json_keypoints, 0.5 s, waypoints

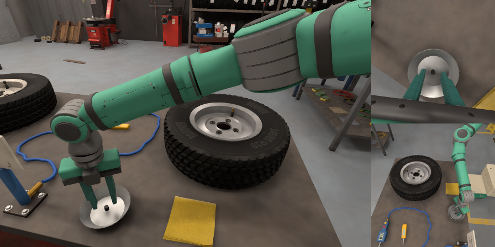R 301 652 44, 0 0 -100, 51 -86 0, 41. Camera 16 371 535, 82 15 -55, 19 -98 2
{"arm": {"points": [301.0, 652.0, 163.8, 286.0, 678.5, 43.8, 316.9, 626.1, 43.8]}}

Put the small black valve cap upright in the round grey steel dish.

{"arm": {"points": [300.6, 652.2, 247.8, 278.0, 690.9, 127.7, 323.8, 613.6, 127.8]}}
